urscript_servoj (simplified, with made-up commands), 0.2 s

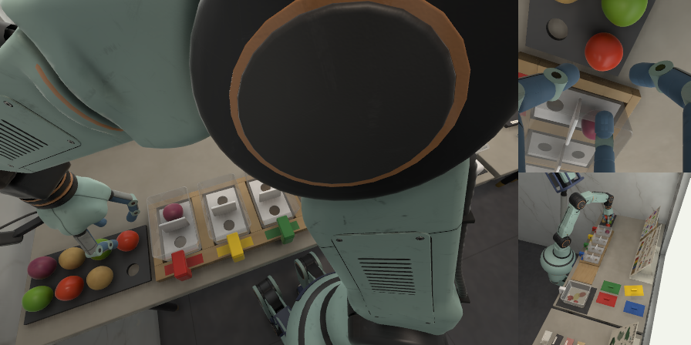R joints -49 14 96 -9 63 72, 311 353 91, 0 -1 -100, 95 -32 0, 48, tips 0 -32 147, 28 15 146, -28 16 146. Torso joints 180. Base. Head -29 57. Camera 40 177 528, 47 -26 -84, -48 -88 0
servoj([-0.8600, 0.2526, 1.6785, -0.1638, 1.0999, 1.2525])
rq_move(169)
set_thumb([0.000, -0.032, 0.147])
set_index([0.028, 0.015, 0.146])
set_middle([-0.028, 0.016, 0.146])
set_torso([0.180])
set_base([0.000, 0.000, 0.0000])
set_head([-0.5005, 1.0013])

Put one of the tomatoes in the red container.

servoj([-0.8667, 0.2636, 1.6811, -0.1636, 1.0785, 1.2733])
set_index([0.028, 0.015, 0.147])
set_middle([-0.027, 0.016, 0.147])
